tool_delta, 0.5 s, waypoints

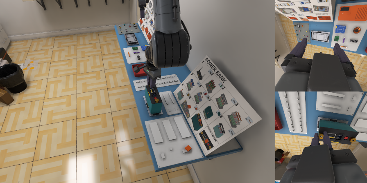R 74 677 691, 0 100 0, 52 0 -86, 18. L 30 508 1283, 4 93 36, 4 35 -93, 94. Base. Camera 1622, 0 73 68, 100 0 0

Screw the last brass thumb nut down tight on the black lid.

R500499500501500618493 L500500500 B500500500
